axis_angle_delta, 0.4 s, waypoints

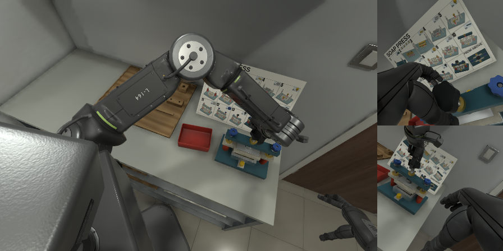R 542 -190 251, -10 26 -96, 72 68 12, 81, tips 13 -10 103, 18 89 104, 3 90 105, -11 90 102, -24 88 86. L 589 102 209, -1 0 -100, -55 -83 1, 66, tips 12 0 105, 20 -79 105, 5 -78 105, -8 -33 56, -18 -33 50. Base. Camera 187 -57 753, 29 47 -83, 88 -47 4

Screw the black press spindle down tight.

right position: 0.0 0.0 0.0; thumb: 0.0 0.0 0.0
left position: 0.0 -0.3 0.2; rotation: 0.03 -0.03 -1.00 13.3; gripper: 3.3; thumb: 0.0 -1.1 0.0; index: 0.0 1.4 0.0; middle: 0.0 1.4 0.0; ring: 0.0 -0.1 0.0; little: -0.1 0.0 -0.1
base: 0.0 0.0 0.0
